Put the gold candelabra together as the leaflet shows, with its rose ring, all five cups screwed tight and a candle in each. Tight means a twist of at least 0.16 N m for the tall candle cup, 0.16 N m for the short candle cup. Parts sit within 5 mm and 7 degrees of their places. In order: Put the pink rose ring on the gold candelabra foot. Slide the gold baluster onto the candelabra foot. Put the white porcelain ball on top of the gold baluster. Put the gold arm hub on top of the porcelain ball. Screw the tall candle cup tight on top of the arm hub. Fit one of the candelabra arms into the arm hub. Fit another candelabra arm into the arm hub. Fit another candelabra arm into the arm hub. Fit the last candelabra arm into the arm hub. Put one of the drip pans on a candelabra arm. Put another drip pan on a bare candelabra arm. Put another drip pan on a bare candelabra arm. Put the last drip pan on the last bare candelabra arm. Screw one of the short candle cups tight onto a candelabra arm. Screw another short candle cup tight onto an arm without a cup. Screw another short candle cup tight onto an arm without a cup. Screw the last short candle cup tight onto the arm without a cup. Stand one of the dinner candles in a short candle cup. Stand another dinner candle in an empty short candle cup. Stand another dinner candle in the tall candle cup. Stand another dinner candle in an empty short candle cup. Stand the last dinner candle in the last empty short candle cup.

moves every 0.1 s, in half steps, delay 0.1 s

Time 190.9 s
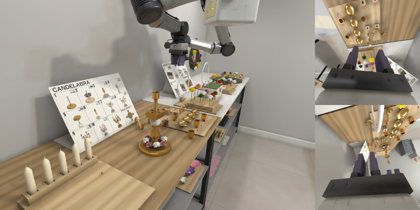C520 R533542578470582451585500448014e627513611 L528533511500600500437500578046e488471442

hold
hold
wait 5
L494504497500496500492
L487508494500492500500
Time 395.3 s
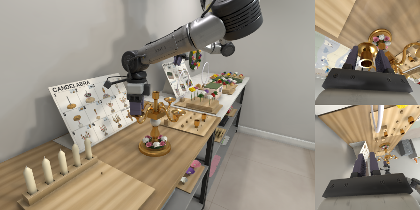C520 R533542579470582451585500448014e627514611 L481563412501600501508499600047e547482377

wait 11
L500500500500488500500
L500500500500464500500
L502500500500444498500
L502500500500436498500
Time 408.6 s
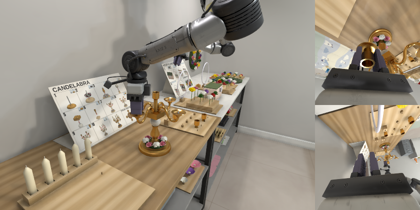C520 R533542578470582451585500448014e627514611 L482563411500600501508499600030e547482377

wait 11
L500500500500500500516
hold
hold
hold
hold
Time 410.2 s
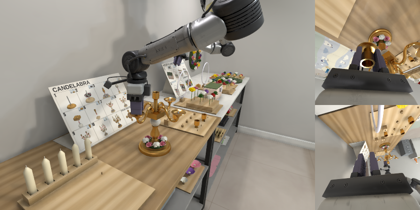C520 R533542579470582451585500448014e627514611 L482563411500600501508499600036e547482377

hold
hold
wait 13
L500500500500488500500
L500500500500464500500
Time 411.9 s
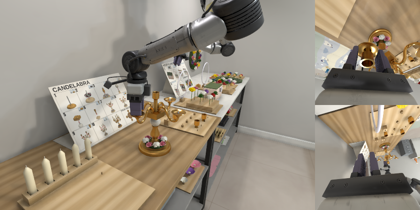C520 R533542579470582451585500448014e627514611 L482563411500600501508499600046e548482377

L500500500500444500500
L500500500500436500500
L500500500498434498500
L500500500498434498500
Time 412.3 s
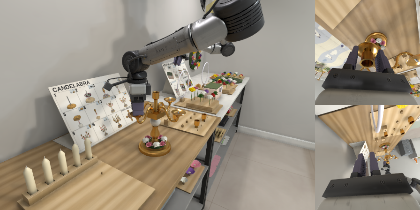C520 R533542579470582451585500448014e627514611 L482563411500600501470499595046e548484378

L500500502500434500500
L500500500500434500500
L500500500500434500500
L500500500498436500500
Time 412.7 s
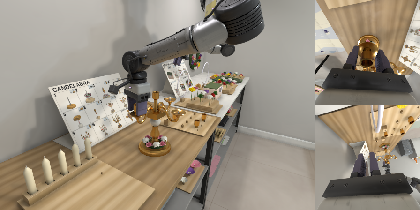C520 R533542579470582451585500448014e627514611 L482563411500600501430500571046e549485378

L500500500498436500500
L502500500500434498500
L500500500500434498500
L500500500500436500500
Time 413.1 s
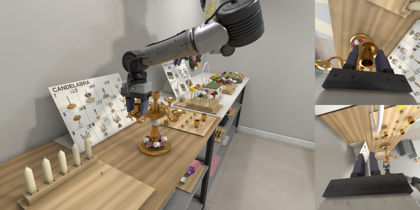C520 R533542579470582451585500448014e627514611 L482563411501600501405500532046e550487379

L500500500500436500500
L500500500500434500500
L498500500498434498500
L500500500498434498500
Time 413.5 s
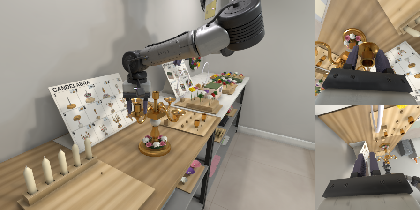C520 R533542579470582451585500448014e627514611 L482563411501600501401501486046e551489380

L500500500500434500500
L500500500500434500500
L500500500500436500500
L500500500498436498500
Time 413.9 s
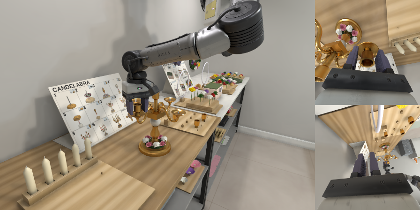C520 R533542579470582451585500448014e627514611 L482563411501600501418501443046e553491381

L500500500498434498500
L500500500500434500500
L500502500500434500500
L500500500500436500500
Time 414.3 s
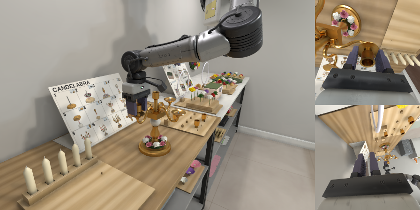C520 R533542579470582451585500448014e627514611 L482563411501600501452501412046e554494382

L500500502498436500500
L500500500498446500500
L500500500500470500500
hold
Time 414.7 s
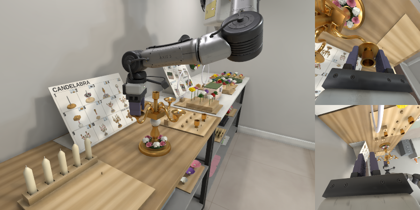C520 R533542579470582451585500448014e627514611 L482563411501600501491501400046e555496383

hold
hold
L500500498
hold
hold
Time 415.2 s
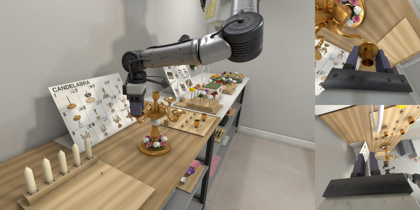C520 R533542579470582451585500448014e627514611 L482563411501600501492501400046e555496383

hold
L500500500500500500496
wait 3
L500500500500500500496
hold
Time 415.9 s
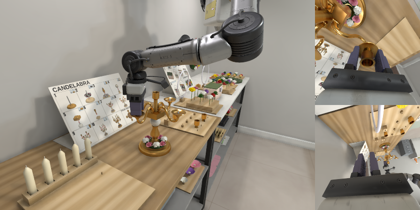C520 R533542579470582451585500448014e627514611 L482563411501600501492501400038e555496383

L500500500500500500496
hold
L500500500500500500496
hold
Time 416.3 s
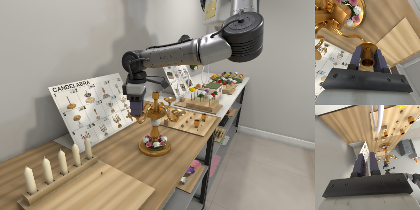C520 R533542579470582451585500448014e627514611 L482563411501600501492501400030e555496383

L500500500500500500496
hold
L500500500500500500496
hold
hold
L500500500500500500505
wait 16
L500500500500506500500
L500500500500518500500
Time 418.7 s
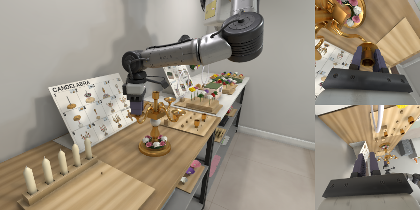C520 R533542579470582451585500448014e627514611 L482563411501600501491501400030e555496383

L500500500500528500500
L500500500500532500500
L500500500500532500500
L500500500500532500500
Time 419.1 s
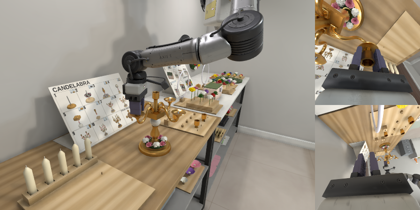C520 R533542579470582451585500448014e627514611 L482563411501600501473501404030e555495382

L500500500500534500500
L500500500500534500500
L500500500502532500500
L500500500502532500500
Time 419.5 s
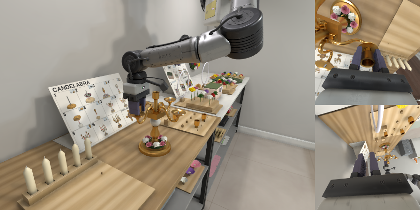C520 R533542579470582451585500448014e627514611 L482563411501600500451501413030e554494382

L500500500500532500500
L500500500500534500500
L500500500500534500500
L500500500500532500500
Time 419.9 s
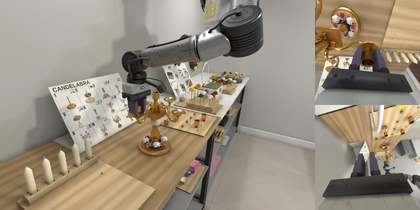C520 R533542579470582451585500448014e627514611 L482563411501600500432501427030e553492381

L500500500500532500500
L498500500502532498500
L498500500502532498500
L500498500500532500500
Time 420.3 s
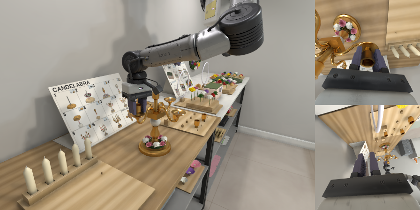C520 R533542579470582451585500448014e627514611 L481564411501600501417501444030e552491381

L500498500500528500500
hold
hold
hold
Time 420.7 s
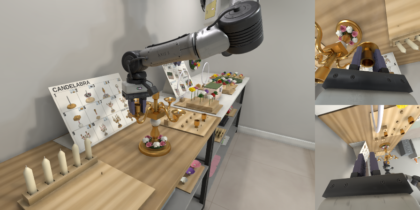C520 R533542579470582451585500448014e627514611 L481563411501600500410501457030e552491380

L500498500500514500500
L500500500502544500500
L500500500502568500500
L500500500502578500500
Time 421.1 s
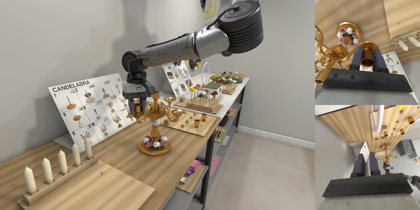C520 R533542579470582451585500448014e627514611 L481563411501600500403501476030e551489380

L500498500500578500500
L500498500500578500500
L500500500502578500500
L500500500502580500500
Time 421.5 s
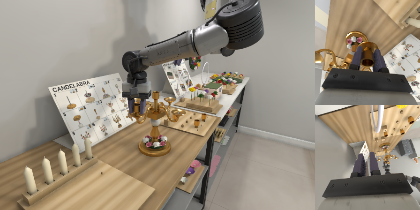C520 R533542579470582451585500448014e627514611 L481563411500600500405500530030e550487379

L502500500500580500500
L502500502500580500500
L502500500500580500500
L502500500500580500500
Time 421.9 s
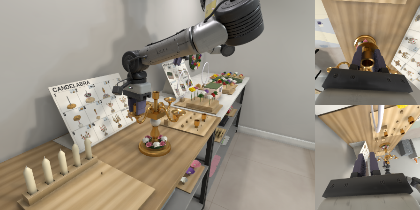C520 R533542579470582451585500448014e627514611 L481563412500600501435499576029e549485378

L502500498500570500500
L500500498500552500500
L500500498500536500500
L500500500500528500500
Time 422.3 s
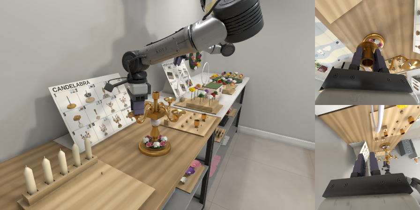C520 R533542579470582451585500448014e627514611 L481563412500600501473499596030e548483378

L502500500500526500500
L500500500500526500500
L500500500500526500500
L500500502500526500500
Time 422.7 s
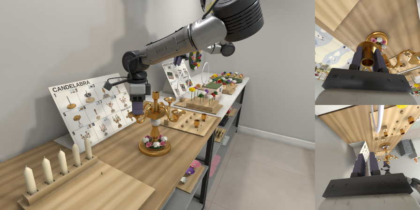C520 R533542579470582451585500448014e627514611 L482563412500600501492499600029e548483377

L500500500500526500500
L500500500500522500500
L500500500500500500500
hold
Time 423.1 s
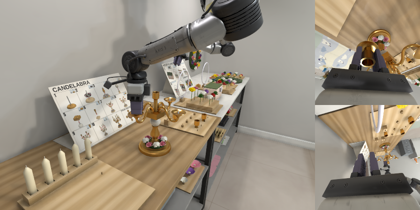C520 R533542579470582451585500448014e627514611 L481563412500600501506499600030e547483377

hold
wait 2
L500500500500500500517
hold
hold
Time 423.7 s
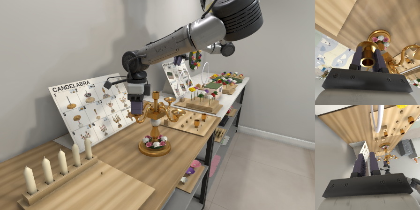C520 R533542579470582451585500448014e627514611 L481563412500600501503499600029e547483377

hold
hold
hold
hold
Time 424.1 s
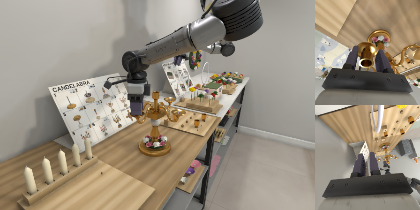C520 R533542579470582451585500448014e627514611 L481563412500600501502499600046e547483377

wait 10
L500500500500494500500
L500500500500472500500
L500500500500448500500
L500500500500436500500
L500500500500434498500
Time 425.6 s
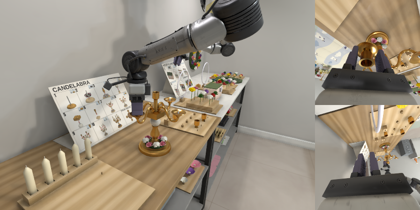C520 R533542579470582451585500448014e627514611 L481563412500600501478499598046e548484378

L500500500498434498500
L500500498498434500500
L500500498500436500500
L502500498500436500500
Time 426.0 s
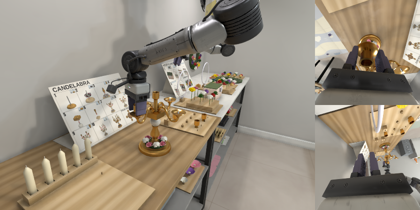C520 R533542579470582451585500448014e627514611 L481563411500600500437500577046e549485378

L500500500500440500500
L500500502500462500500
hold
hold
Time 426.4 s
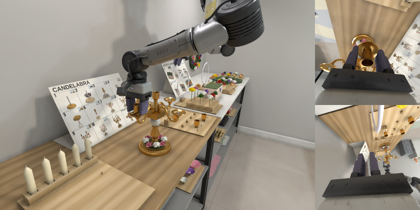C520 R533542579470582451585500448014e627514611 L482563412500600501414500552046e550486379

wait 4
L500500500500500500496
hold
hold
hold
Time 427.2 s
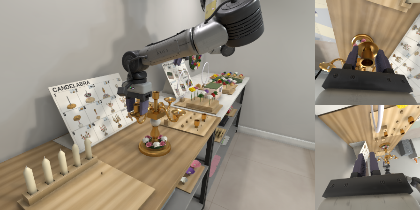C520 R533542579470582451585500448014e627514611 L482563412500600501415500552044e550486378

L500500500500500500496
L500500500500500500496
L500500500500500500496
L500500500500500500496
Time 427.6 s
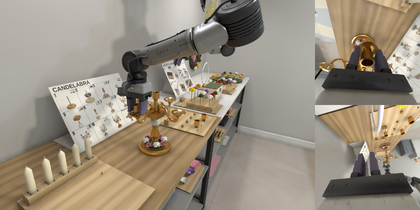C520 R533542579470582451585500448014e627514611 L482563412500600501415500552036e550486378

L500500500500500500496
L500500500500500500496
L500500500500500500496
L500500500500500500496
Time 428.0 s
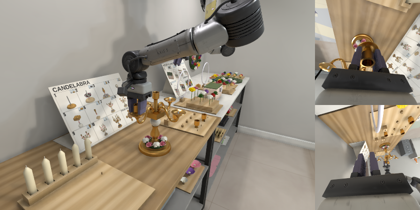C520 R533542579470582451585500448014e627514611 L482563412500600501415500552030e550486378

hold
L500500500500500500496
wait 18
L500500500500502500500
L500500500500510500500
L500500500500518500500
L500500500500524500500
L500500500500524500505
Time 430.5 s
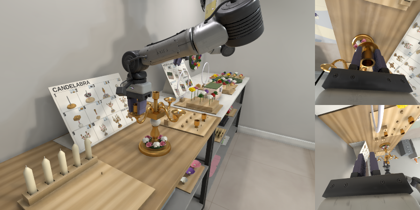C520 R533542579470582451585500448014e627514611 L481563412500600501419500559030e549486378

L500500500500524500500
L500500498500524500500
L502500500500524500500
L500500500500522500500
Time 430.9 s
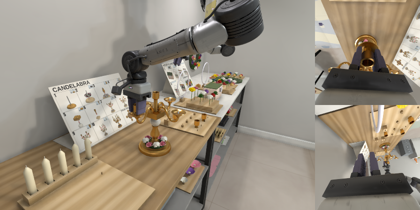C520 R533542579470582451585500448014e627514611 L481563411500600501430500572029e549485378

L500500500500522500500
L500500500500524500505
L502500498500524500500
L502502498500522500500
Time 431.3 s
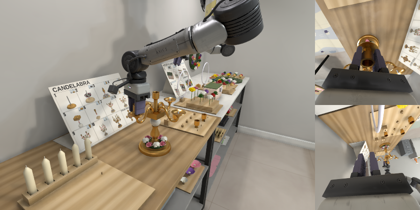C520 R533542579470582451585500448014e627514611 L481563412500600501442499582030e549485378

L502500500500492500505
L502500500
hold
hold
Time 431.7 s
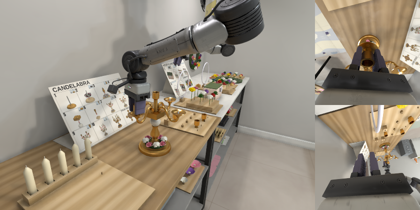C520 R533542579470582451585500448014e627514611 L481563411500600501441499581029e549485378

hold
L500500500500500500517
hold
hold
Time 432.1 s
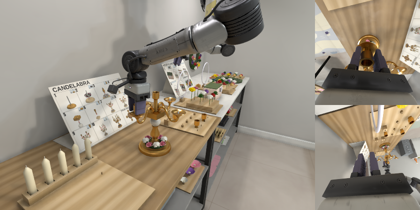C520 R533542579470582451585500448014e627514611 L481563412500600501441499581043e549485378

hold
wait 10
L500490500
L500478500
L498456500
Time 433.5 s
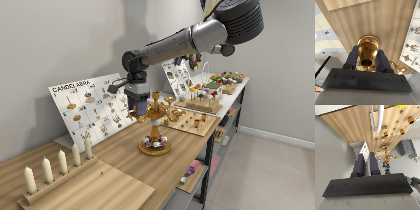C520 R533542579470582451585500448014e627514611 L481562412500600501441499581046e549484377

L500440502
L500424512
L502422527500498500500
L506440553500490498500
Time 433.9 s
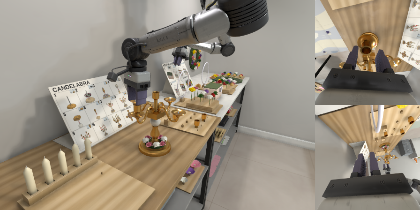C520 R533542579470582451585500448014e627514611 L481549413499600501441499581046e549478374

L511464576500482498500
L513484593500478500500
L514494595500478500500
L519500594500478500500
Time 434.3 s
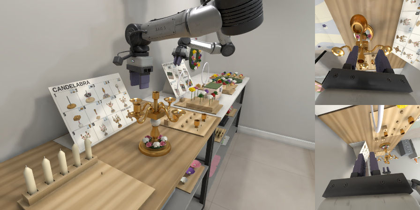C520 R533542579470582451585500448014e627514611 L483542429500600500431499573046e545483378

L523502590500480500500
L534508588500480500500
L540512585500480498500
L547516582500480498500
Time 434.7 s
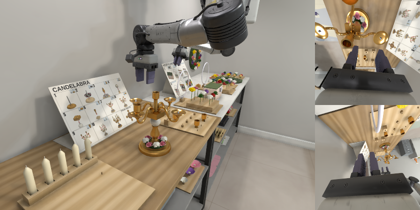C520 R533542579470582451585500448014e627514611 L489543447500600500421500562046e542492386

L551518580500480500500
L553518579500480500500
L553518579500480500500
L551516578500480500500
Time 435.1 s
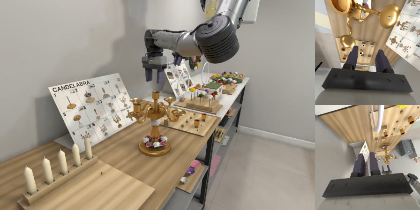C520 R533542579470582451585500448014e627514611 L499546463500600500413500550046e541502394

L551516578500480500500
L551516576500480500500
L552518574500480500500
L552524574500478498500
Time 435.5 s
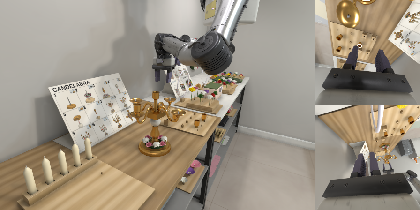C520 R533542579470582451585500448014e627514611 L510550479500600500407500537046e542513406

L550534572500480498500
L544550561500486500500
L540568546
L532580533
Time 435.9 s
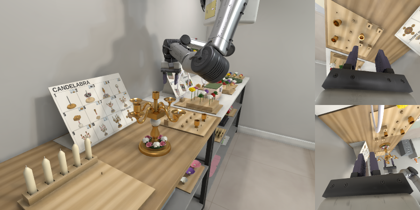C520 R533542579470582451585500448014e627514611 L519558493500600500403500525046e547521417

L526586526
L523588524
L523590522
L519592519
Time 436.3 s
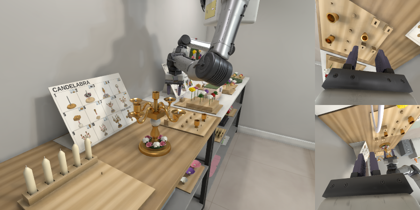C520 R533542579470582451585500448014e627514611 L525576498500600500403500525046e552525422

L516592514
L509582509
L504570503
L500550500
